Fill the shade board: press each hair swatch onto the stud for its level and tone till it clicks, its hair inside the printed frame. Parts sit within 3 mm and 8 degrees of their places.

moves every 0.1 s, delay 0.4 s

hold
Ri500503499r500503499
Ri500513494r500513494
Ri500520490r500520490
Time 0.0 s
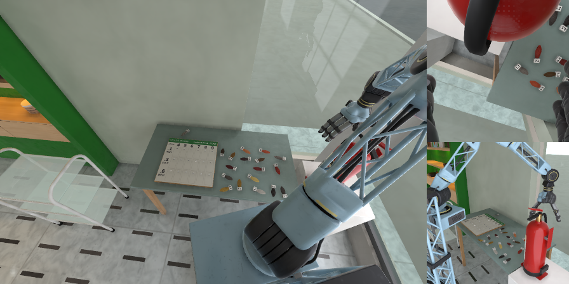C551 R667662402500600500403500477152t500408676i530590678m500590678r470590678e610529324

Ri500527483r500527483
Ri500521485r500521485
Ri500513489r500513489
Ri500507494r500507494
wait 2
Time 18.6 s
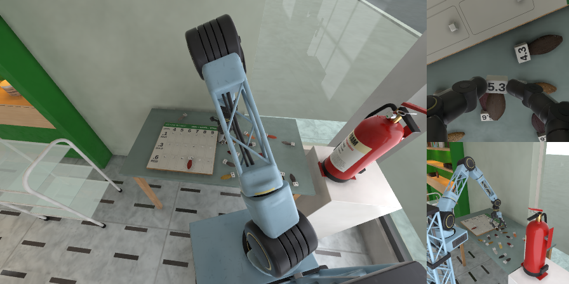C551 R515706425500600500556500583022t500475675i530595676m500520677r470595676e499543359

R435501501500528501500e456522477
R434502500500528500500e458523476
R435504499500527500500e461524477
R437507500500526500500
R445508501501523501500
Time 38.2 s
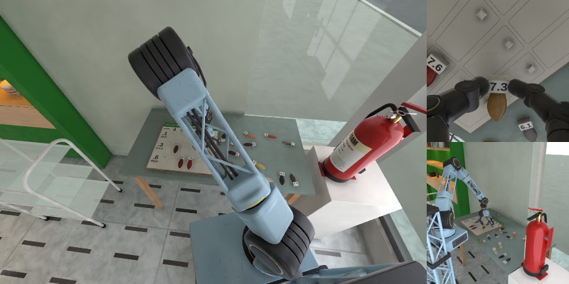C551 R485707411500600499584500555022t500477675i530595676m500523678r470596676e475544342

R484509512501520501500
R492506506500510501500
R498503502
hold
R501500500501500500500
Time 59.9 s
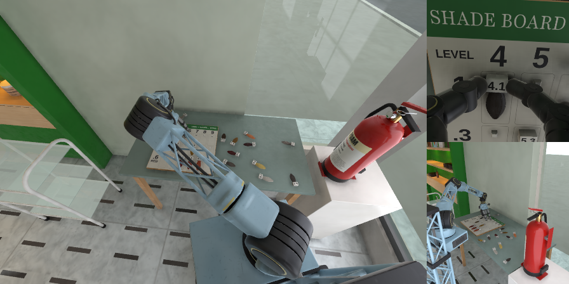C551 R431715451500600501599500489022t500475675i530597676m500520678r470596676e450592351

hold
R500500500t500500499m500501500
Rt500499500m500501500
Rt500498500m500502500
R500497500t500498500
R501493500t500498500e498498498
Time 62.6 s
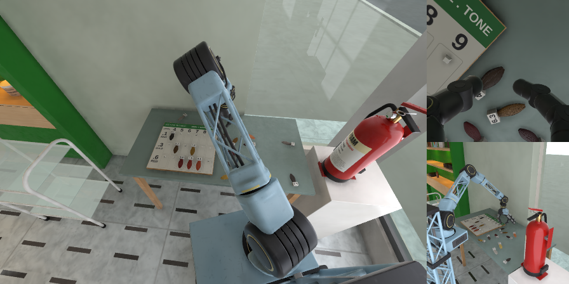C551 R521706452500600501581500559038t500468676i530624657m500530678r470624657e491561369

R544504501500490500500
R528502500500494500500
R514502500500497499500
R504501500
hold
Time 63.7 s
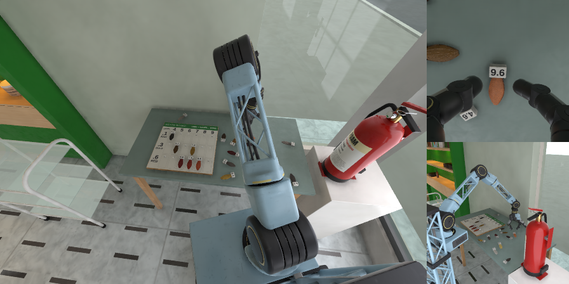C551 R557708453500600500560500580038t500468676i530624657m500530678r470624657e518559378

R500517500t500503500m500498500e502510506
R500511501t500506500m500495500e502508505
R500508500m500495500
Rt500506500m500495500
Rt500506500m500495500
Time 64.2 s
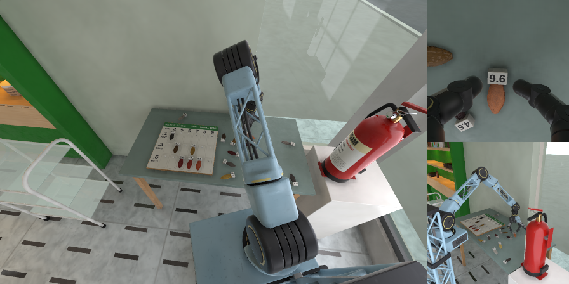C551 R558716453500600500560500580038t500468676i530624657m500530678r470624657e518564381

Rt500506500m500495500
Rt500503499m500495499
Rt500508497i500495504m500487495r500495504
Rt500513494i500493506m500479491r500493506
Rt500514494i500492506m500478491r500492506
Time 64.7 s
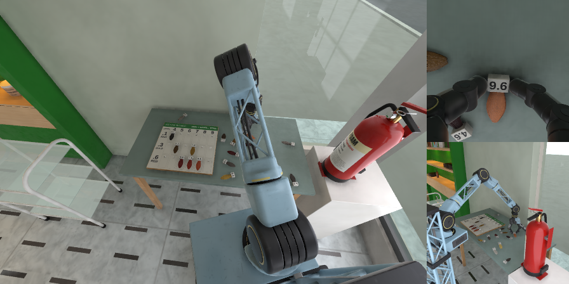C551 R558719453500600500560500580026t500475676i530624657m500524678r470624657e519567383

R500496500t500515494i500492506m500477491r500492506
R500491499i500492506r500492506
R498483498500501500500t500514495i500492505r500492505
R495478495500503500500i500492505r500492505
R485475488500507500500i500492505r500492505
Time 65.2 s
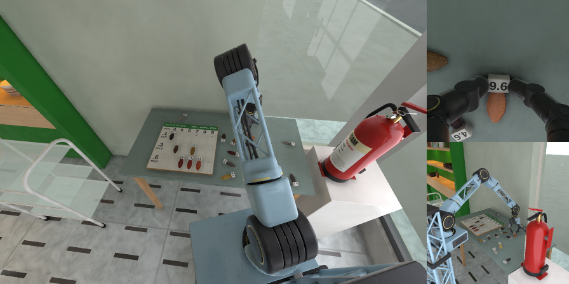C551 R558719453500600500560500580022t500477676i530618662m500522678r470618662e519567383

R475477479500511500500i500492505r500492505
R464483469500515500500i500492505r500492505
R458490462499518500500i500493503r500493504e463481473
R455496459499519500500e460485473
R454499460499519500500
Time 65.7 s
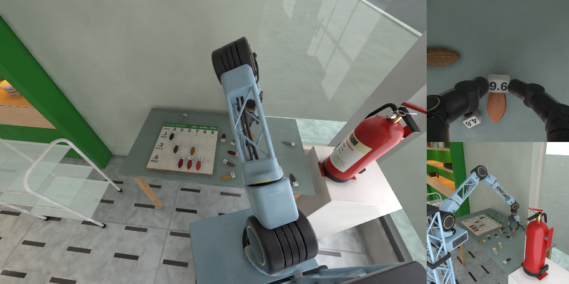C551 R555711450500600501564500577022t500477675i530606671m500522678r470606670e516560378

R454500460499520500500i500498501
R455500460499520500500
R455500459499519500500
R456500460500519500500e466492468
R456502461500520500500
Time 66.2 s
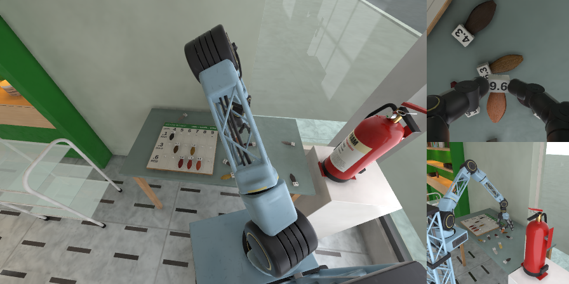C551 R534706431500600501585500553022t500477675i530596675m500522678r470597676e499549364

R456504461499520500500
R458506463499518500500
R462507465500517500500
R471509473500513500500
R480509482499508501500
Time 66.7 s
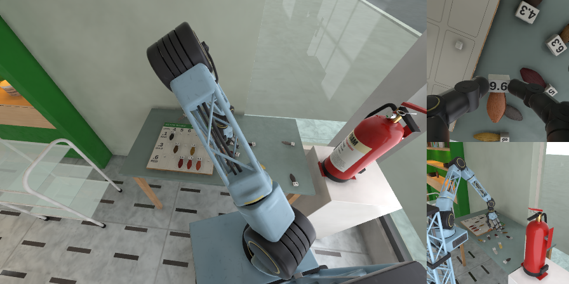C551 R511706410500600501598500519022t500477675i530595676m500522678r470597676e481544348

R491508492499504501500e492505497
R498504497e495504499
Re499502500
R500500500
hold
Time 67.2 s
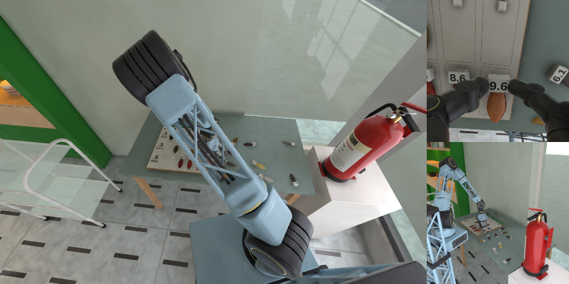C551 R493710395500600500600500492022t500477675i530595676m500522678r470597676e470544336

hold
R501502500
R502505500
R501507500
R501507499500501500500
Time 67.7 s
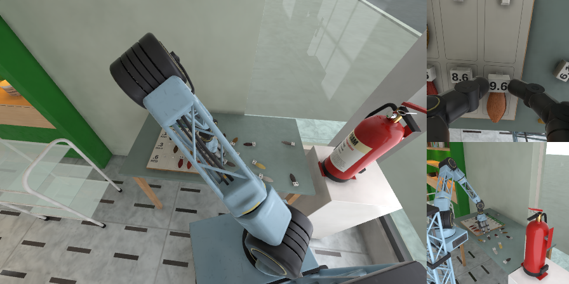C551 R493711394500600500600500491022t500477675i530595676m500522678r470597676e468545336

R501507499
R501507500
R500506500
R500505500
R500504499
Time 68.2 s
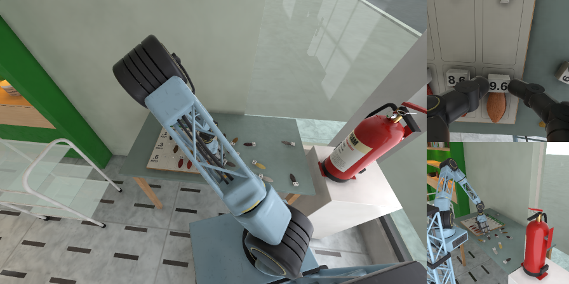C551 R493714394500600500600500490022t500477675i530595676m500522678r470597676e468546338

hold
hold
R501502499t500507498m500488496
R501500500t500500501m500499500
Rt500499500m500501500
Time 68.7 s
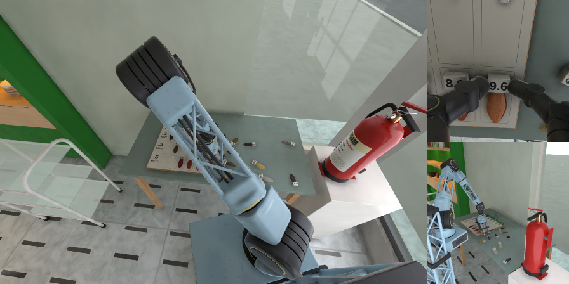C551 R493716394500600500600500490022t500477675i530595676m500522678r470597676e468547340

hold
Rt500500499m500501500
Rt500500499m500501500
Rt500498500m500503500
R500497499t500498500
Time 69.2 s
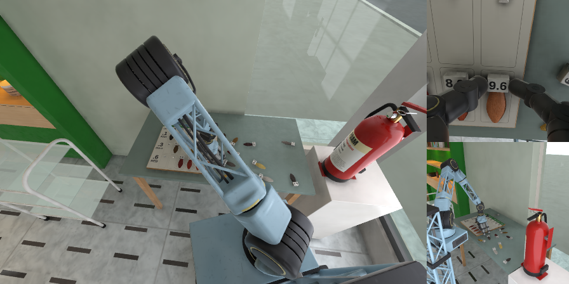C551 R493715394500600500600500490026t500475676i530595676m500524678r470597676e469547339

R501493499m500503500
R503488500500498500500m500501500
R508484501500496500500t500498500i500514493m500501500r500513493
R521482500500491500500t500496500i500520489m500503500r500520488
R534482499500485500500t500496500i500519489r500520487
R546488499500479500500i500514490r500514489
R552494499500476500500i500510492r500507494e541485521
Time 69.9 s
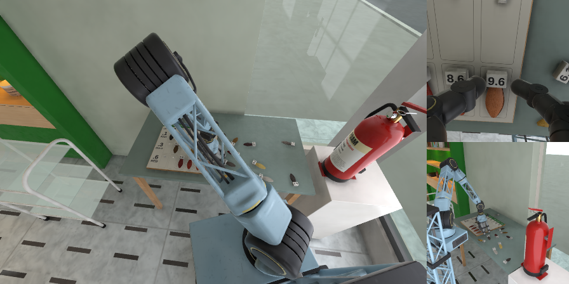C551 R494712394500600500600500492031t500473676i530595676m500527678r470597676e469545338

R554498499500475500500t500499500r500505496
R554498498499476500500
R553499498500476499500i500505496
R552500498500477499500r500505496
R551501498500478500500
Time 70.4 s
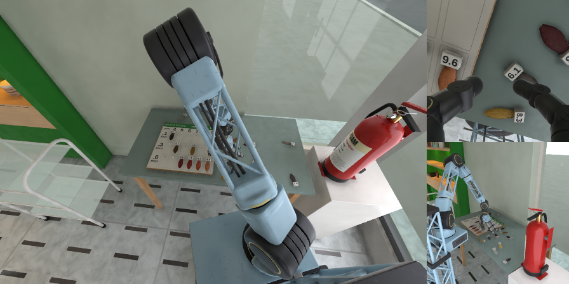C551 R515706393500600501597500525038t500469676i530619662m500530678r470618663e485536342

R550502499500478500500
R549503498500478500500r500501499
R546503498500479500500
R543502498500481500500e537501509
R534502499500485500500e526502506
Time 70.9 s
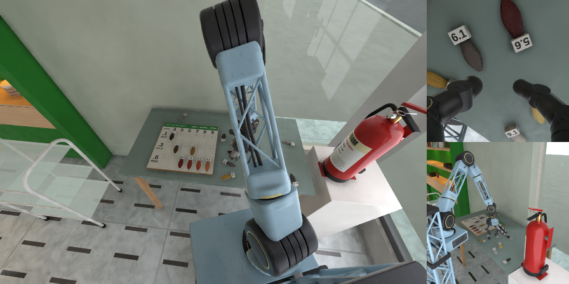C551 R542706392500600501577500563038t500468676i530624657m500530678r470624657e511532353

R520501499500491499500e516502503
R508501500
R502500500
R500500500500500500500
hold
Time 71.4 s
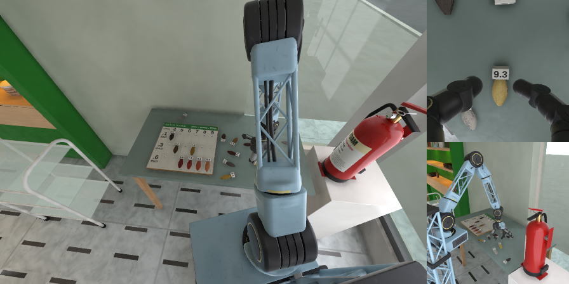C551 R563707392499600500552500586038t500468676i530625657m500530678r470625657e532531358

hold
R500505501
R499510501
R499517501
R499520500
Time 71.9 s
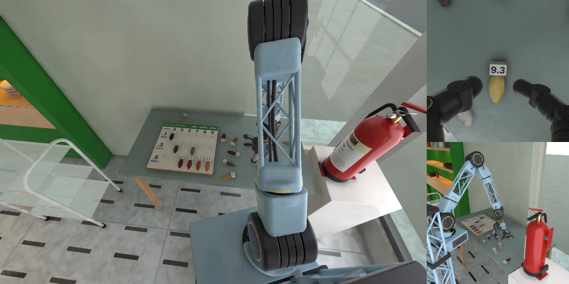C551 R564707392500600501550500586038t500468676i530625657m500530678r470625657e534531359

R500520500
R501517500500500500500t500501500m500498500
R500512500t500505500m500495500
R499507500
R499503501t500505500m500495500
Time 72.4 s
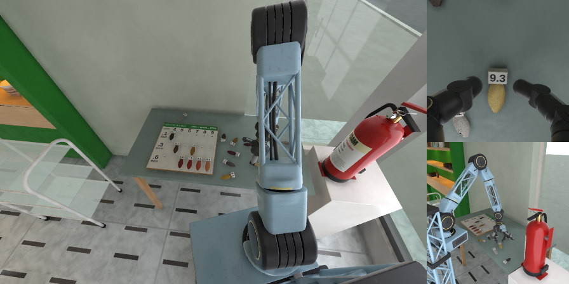C551 R564715392500600500551500586038t500468676i530625657m500530678r470625657e537535363

Rt500505500m500495500
R501500500t500505500m500495500
Rt500499500m500499500
Rt500504498i500498502m500492497r500498502
Rt500510497i500494505m500484494r500493506
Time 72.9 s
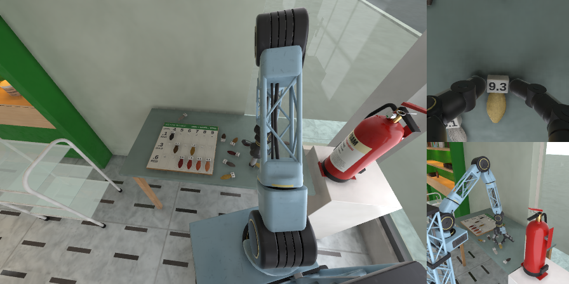C551 R564719392500600500550500586028t500473676i530625657m500524678r470625657e541539367

R500499500t500514495i500493506m500479492
R500496500t500514495i500492506r500492506
R499491501t500514495i500492506m500479492r500492506
R497484501500501500500i500492506r500492506
R492478503500503500500i500492505r500492505
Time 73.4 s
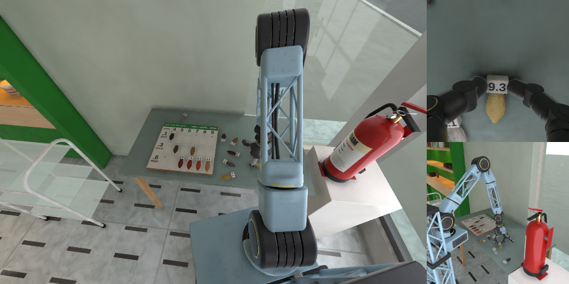C551 R564719392500600500550500586023t500475675i530621660m500521677r470621661e541539367

R482476507500509500500i500492505r500492505e472486483
R470478512500514500500i500492505r500492505e471487483
R460485515499519500500i500492505r500492505e469493487
R453491518499522500500e467498492
R451497519500523500500e461504495
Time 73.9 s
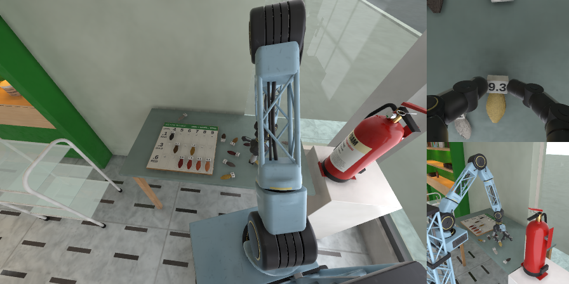C551 R562712393500600501553500584022t500476675i530609669m500521677r470608669e536535363

R452499519500523500500e455508495
R451500519500523500500e451512494
R450499521500524500500
R448500521500525500500
R447501521501526500500
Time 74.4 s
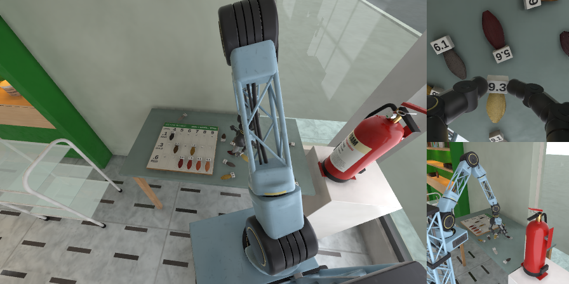C551 R540706402500600500581500559022t500476675i530600675m500521677r470600675e519532357

R447504521501525500500
R450507520500524500500
R458509517500520500500
R470510512501515500500
R483508506501509501500
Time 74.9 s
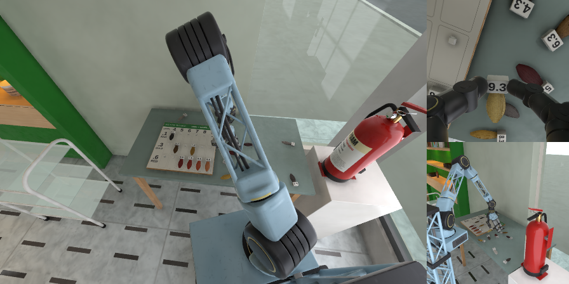C551 R513706412500600500598500518022t500476675i530600675m500521677r470599675e493540352

R494505502
R499502501
hold
hold
hold
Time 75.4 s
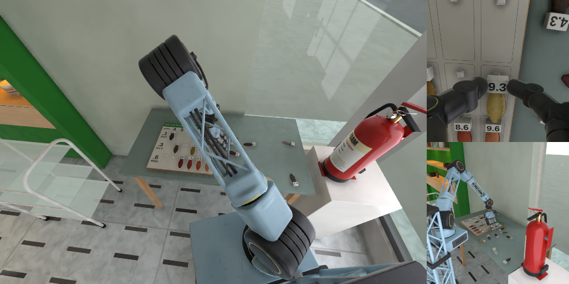C551 R496711419500600500599500490022t500476675i530600675m500521677r470599675e476550350

R500502500
R500505500
R500508500
R500508500500501500500
R500508499
R500508499
